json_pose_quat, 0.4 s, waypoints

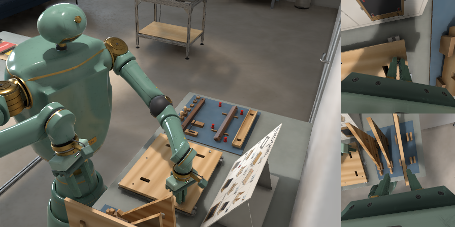R 472 -279 314, 26 5 -97, 27 -96 2, 45. L 569 52 50, 0 -1 -100, -19 -98 0, 9. Base. Camera 1084 -680 1037, -51 65 -56, 78 63 2
{"right": {"position": [0.472, -0.279, 0.314], "rotation": [0.007, -0.982, -0.135, -0.132], "gripper": 0.045}, "left": {"position": [0.569, 0.052, 0.050], "rotation": [0.002, 0.996, -0.094, 0.000], "gripper": 0.009}, "base": [0.000, 0.000, 0.000]}

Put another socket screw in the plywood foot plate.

{"left": {"position": [0.569, 0.053, 0.050], "rotation": [-0.002, 0.949, -0.314, 0.000], "gripper": 0.006}}
